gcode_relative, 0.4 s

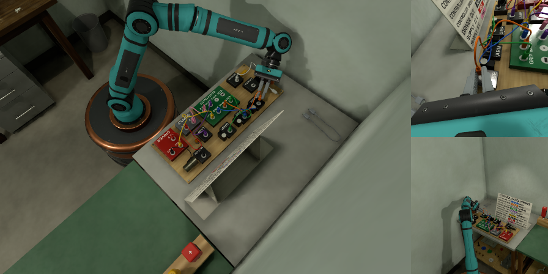R 617 521 71, 44 -67 -60, -83 -55 0, 11. Camera 1059 23 1019, -39 18 -90, 55 84 -7

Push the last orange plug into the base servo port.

G91 G1 X-0.1 Y0.0 Z-2.2 A-0.5 B-0.2 C-1.5 S0.0
